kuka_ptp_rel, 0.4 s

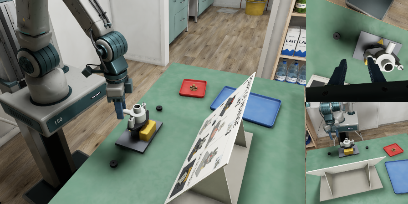R joints -8 12 -7 128 3 40 -33, 432 14 185, 0 1 -100, -53 85 1, 42. Torso joints 540. Camera 891 -442 674, -48 66 -59, 83 56 -4

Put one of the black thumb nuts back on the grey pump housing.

PTP_REL {A1 8.93, A2 2.00, A3 0.64, A4 -1.41, A5 -0.22, A6 -0.14, A7 -24.28}
